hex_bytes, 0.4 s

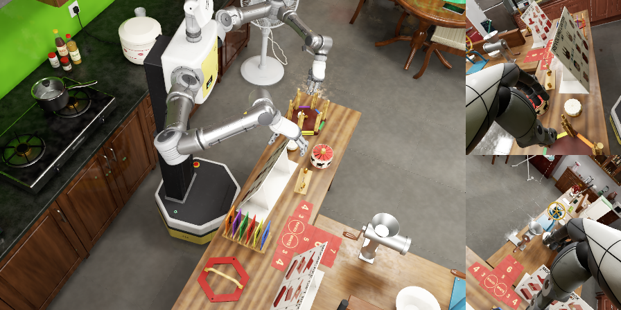R 212 1255 990, 0 100 0, 96 0 -29, 104, tips 9 -10 133, 25 112 135, 7 113 135, -11 113 131. L 408 1575 1618, -21 98 -1, -5 0 100, 49, tips 13 -18 134, 26 -83 136, 7 -83 135, -11 -43 71. Base. Camera 1898, 1 80 60, 100 -1 0

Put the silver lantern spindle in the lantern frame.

8147FF7FA8008008000008008008008008008008008008008008008007FB80B7FD80080080087A8008008008008008008008008008008008008147DF7D2
